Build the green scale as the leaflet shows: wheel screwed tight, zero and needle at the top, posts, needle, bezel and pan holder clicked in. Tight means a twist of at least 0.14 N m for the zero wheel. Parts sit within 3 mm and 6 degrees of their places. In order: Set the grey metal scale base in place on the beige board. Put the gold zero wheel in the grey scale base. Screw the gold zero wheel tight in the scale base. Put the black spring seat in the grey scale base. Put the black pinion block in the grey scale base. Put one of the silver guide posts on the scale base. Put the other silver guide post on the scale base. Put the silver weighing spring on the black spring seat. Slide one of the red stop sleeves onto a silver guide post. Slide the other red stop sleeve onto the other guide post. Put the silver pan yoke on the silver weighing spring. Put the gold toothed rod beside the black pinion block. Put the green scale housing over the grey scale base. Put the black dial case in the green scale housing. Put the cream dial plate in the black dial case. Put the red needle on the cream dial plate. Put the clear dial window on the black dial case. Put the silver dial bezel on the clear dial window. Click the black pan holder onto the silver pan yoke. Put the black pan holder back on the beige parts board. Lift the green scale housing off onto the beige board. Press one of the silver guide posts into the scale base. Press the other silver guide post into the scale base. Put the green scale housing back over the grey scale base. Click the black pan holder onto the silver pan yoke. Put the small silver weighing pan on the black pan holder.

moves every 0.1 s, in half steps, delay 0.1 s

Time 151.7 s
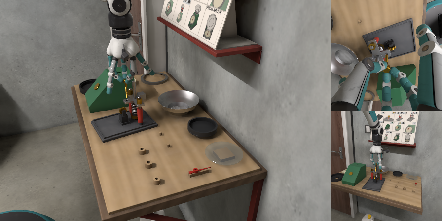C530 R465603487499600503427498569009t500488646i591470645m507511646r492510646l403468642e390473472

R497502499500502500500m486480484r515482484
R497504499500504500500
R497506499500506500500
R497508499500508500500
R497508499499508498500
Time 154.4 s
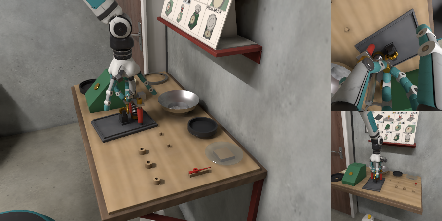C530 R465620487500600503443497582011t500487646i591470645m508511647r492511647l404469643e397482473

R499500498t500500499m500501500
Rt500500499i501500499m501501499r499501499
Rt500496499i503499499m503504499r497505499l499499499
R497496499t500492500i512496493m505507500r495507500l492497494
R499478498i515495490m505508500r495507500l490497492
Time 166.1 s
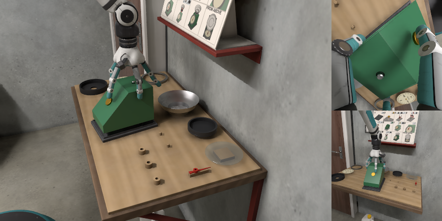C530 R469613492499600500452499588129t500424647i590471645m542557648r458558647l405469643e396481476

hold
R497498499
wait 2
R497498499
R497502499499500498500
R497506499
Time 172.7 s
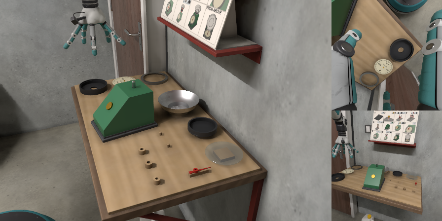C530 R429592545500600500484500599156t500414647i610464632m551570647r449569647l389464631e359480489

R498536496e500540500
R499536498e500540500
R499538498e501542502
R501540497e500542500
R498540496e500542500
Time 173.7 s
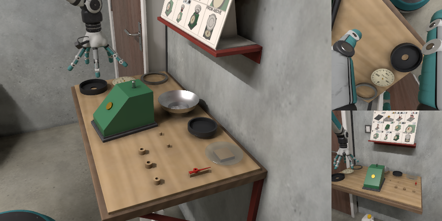C530 R429615545500600500484500599156t500414647i610464632m551570647r449569647l389464631e359502489

R498540496e500542500
R499540498e501542502
R501540497e501542502
R499538498e500542500
R498536496e497540499
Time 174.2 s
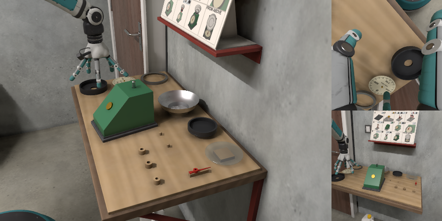C530 R429626545500600500484500599156t500414647i610464632m551570647r449569647l389464631e360513489

R498530496e497538499
R501522497e497532499
R501512497e500520500
Re500508500
hold
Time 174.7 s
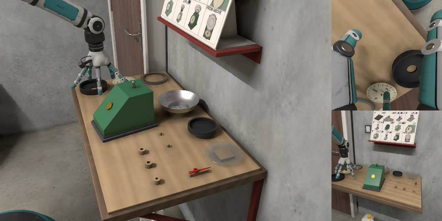C530 R429633545500600500484500599156t500414647i610464632m551570647r449569647l389464631e359522489

hold
R483500520500506500500t500501500i503499497m499499500r501499500l499500499
R465498542500510500500t500505500m497496500r503497500
R451500560499512498500r503497500
R448504566502514499500m497497500r502497500l498499498
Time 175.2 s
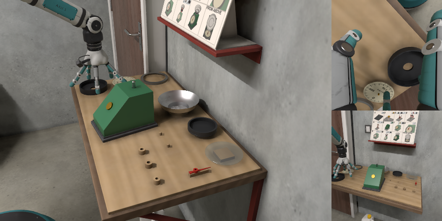C530 R425633549500600500488500599152t500416647i610464632m550568647r451568647l389464631e358522491

R456510555502510499500t500502500m498498500r502497500
R469510537t500500499m500501500r499500500
R484506517501502502500t500505501i502499498m497495501r503496501l499500499
Rt500499500i503499497m500499500r500500499l499500499
Rt500502500m499499500r501499500
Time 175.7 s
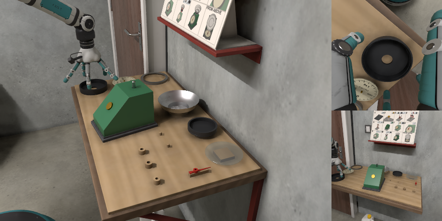C530 R416636562500600500495500600143t500420647i610464632m547565647r453565647l389464630e355524496

Rt500508501i500500499m496495501r504495501l501500500
R499502498t500502500i502499497m499499500r501499500l498499498
R499514498t500503499m498498499r502497499l497499497
R499528498m499499499
R501532497t500502499m499498499r502497499
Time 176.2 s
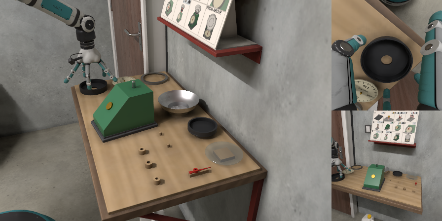C530 R416637562500600500495500600134t500425647i608465633m544561647r456561647l390464632e356524497

R501526497t500503500m498496500r503496500
R499514498t500504500m497496500r503495500
R499504498m497496500r503495500
Rt500503500m497496500r500499500
Rt500499500m499499500r501499500
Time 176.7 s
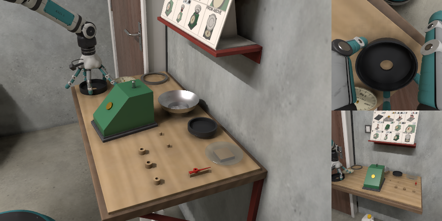C530 R416643562500600500495500600123t500429646i608465633m541556647r459556646l390464632e358526498

Rt500506501i503499497m496495501r505494501l499500499
Rt500514501i500501500m492490501r509488501l502501501
Rt500518500i497501503m490487500r511486500l505502504
Ri495502504l506502504
R500496496502500499500t500519499i496501503m490486499r511485499l504501503
R502486486503502496500i496501503l501500501
R505472469505506493500i496501503
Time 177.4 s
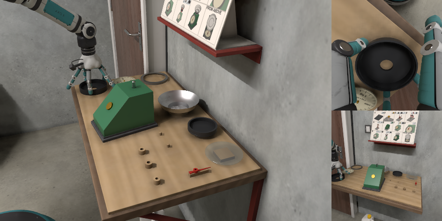C530 R416643562500600500495500600120t500431647i603467638m540554647r460554647l400468640e358526498

R508462440512514488500l499500499
R512460416516520483500
R511460405520522481500
R510460408522524480500l503501502
R509460411522526480500l505501503
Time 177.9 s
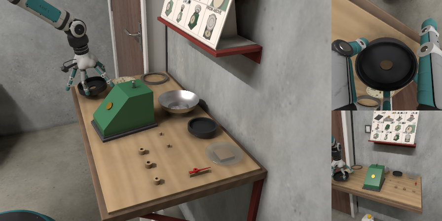C530 R419634546513598511508488599119t500431647i599468641m540554647r460554646l400468640e347516482

R509462413521524483500
R509464413521524483500
R512464412522524482500
R518466406522524482500
R527472402521522483500m489487500r510485500l501501501
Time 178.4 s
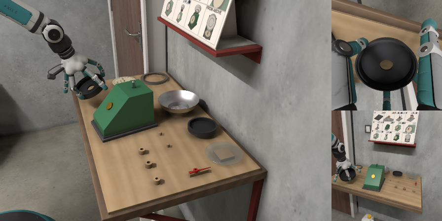C530 R422624523534590526526464590119t500431647i599468641m540554647r460554646l405469643e328510464

R534480403517520485500
R541486406515518486500
R544492409514516488500l499500499
R548494412513514489500
R551498410512514488500
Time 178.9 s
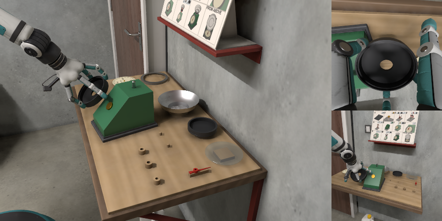C530 R432619497551579533535445576119t500431647i599468641m540554647r460554647l406470643e319510460

R552500412512512488500l502500501
R547502428508510489500
R538504450505508493500
R519504475
R505500493
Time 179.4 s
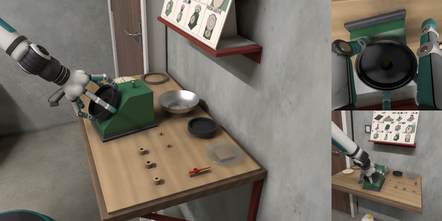C530 R445619477561571535537435567120t500431647i599468641m540554647r460554647l407470644e328510460

hold
hold
hold
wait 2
R501500502
hold
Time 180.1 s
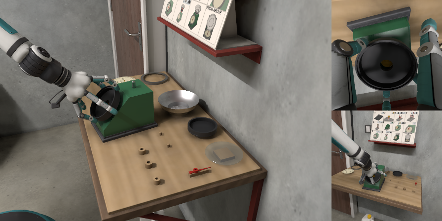C530 R445619476562571535537435566120t500431647i599468641m540554647r460554647l407470644e329510460

hold
hold
hold
R501502502499500498500
R502506504
R504508504
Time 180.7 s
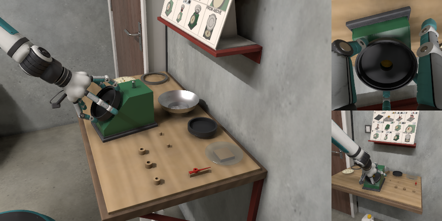C530 R446619477562570534537435567120t500431647i599468641m540554647r460554647l407470644e329510460

R506506504
R506506504
R504504503
hold
hold
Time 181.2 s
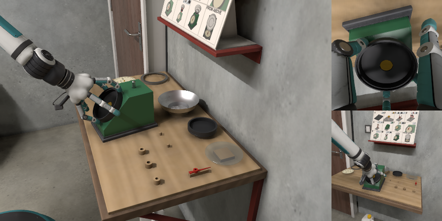C530 R447621478562570534537435567119t500431647i599468641m540554647r460554647l407470644e332510460

R502502499t500510500m494493500r506491500
Rt500501500m499499500r501499500
Rt500499500m500501500r500501500
R503502501m500501500r500501500
Rt500499500m500501500r500501500
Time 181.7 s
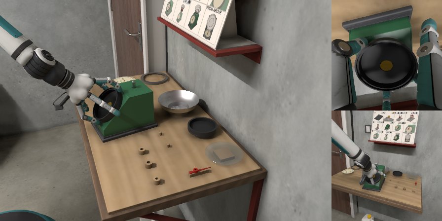C530 R447622478562570534537435567123t500429646i599468641m540556646r459556646l407470644e332510460

Rm501501500r499501500
Rt500496500m503503500r497503500
R496496497t500493500i506498495m505506500r496506500l490497494
R489486492t500493500i506498496m505506500r496506500l488496492
R481478489t500496500i510497492l489497493
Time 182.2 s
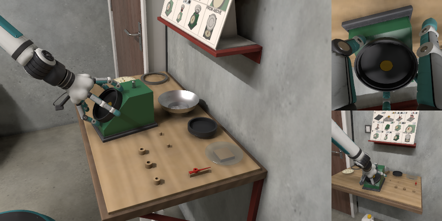C530 R447622478562570534537435567134t500423646i600467640m544560647r456560646l402468641e332510460

R479476488t500499500l492498494
R481480489t500501500l492498493
R490490494i505498495
Rl495498495
Ri503499497
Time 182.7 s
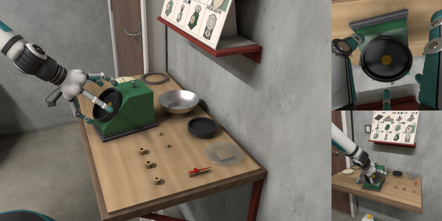C530 R443617476562570534537435567139t500422646i610464631m546562647r454562646l390465632e325510461

Rl498499498
R499496503t500502500m499499500r501498500
R496484520500502504500t500506500m497496500r504496500
R494474541501502506500t500509500m495493500r505493500
R493470559501502511500t500511500m493492500r506492500
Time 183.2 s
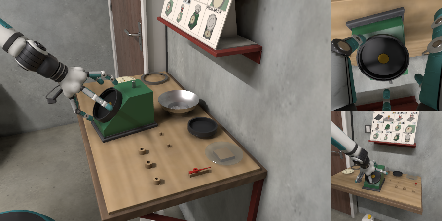C530 R443615479561572534538436566133t500426646i612463629m544560647r456560646l388464629e324510461

R496470569500502513500t500508500m493491500r507491500
R499472574500502513500t500506500m493491500r507491500
R500476576500504513500t500504500m493490500r507490500
R501480580499504516500t500505500m493490500r507490500
R504482585498504519500t500507500m493490500r507490500
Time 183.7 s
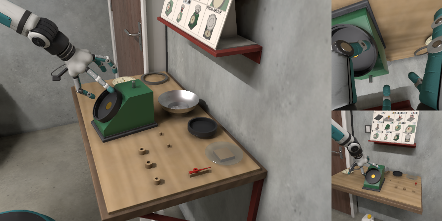C530 R442609496554578532546441566106t500436646i612463629m535548647r465548646l388464629e321510460

R508488594497506521500t500508500m493491500r507490500
R512496601495508525500t500508500m493491496r507490496
R516508604492510529500t500509500m493490492r507490492
R520518604492512529500t500510500m494491490r507491489
R519528602491512527500t500511497m494492490r506492490
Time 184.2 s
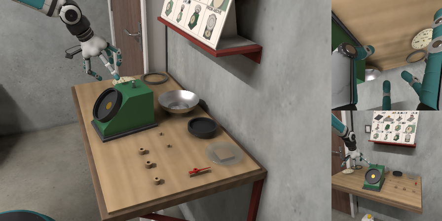C530 R445608525536590523564458565069t500449646i612463629m523532641r477531641l388464629e336511467

R517536598488512526500t500511493m494492493r506492493
R516544595488512526500t500511490m494492496r506492497
R513548594489510523500t500510489m494492499r506492499
R510550593490510521500t500510493m494492500r503496500
R508550592491510518500t500509497m497496500r503496500
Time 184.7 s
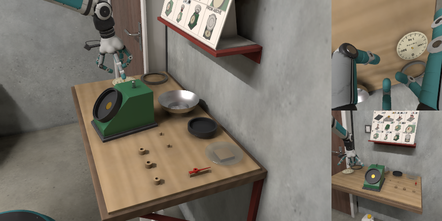C530 R449620552515598509578483560038t500467635i612463629m514520633r486519633l388464629e360522487

R506552589491508518500t500508499m497496500r503496500
R505552582492508515500t500506500
R502546564495506512500t500505500
R501534542496504506500t500506500
R501518520499502503500t500501499m499499499r501499499
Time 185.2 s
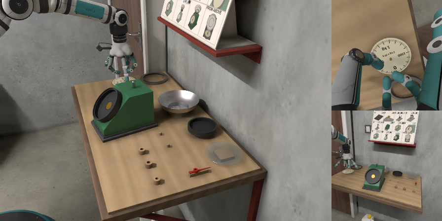C530 R450634573501600500584499555023t500478633i612463629m511515633r489515633l388464629e375543506

Rt500503498i498501502m498497498r502497498l502501502
R499498498t500502500i501500500m500500499r500500499l499500500
Rr499501500
Rm501501501r499501501
hold
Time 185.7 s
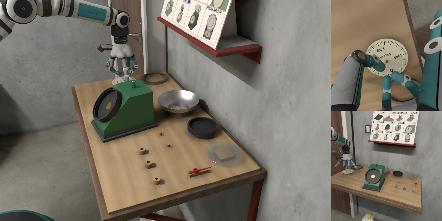C530 R450635575500600500584500554019t500482633i613464630m510514632r490514632l387464629e377547509

R500496496
hold
hold
hold
R496516497
R496532497
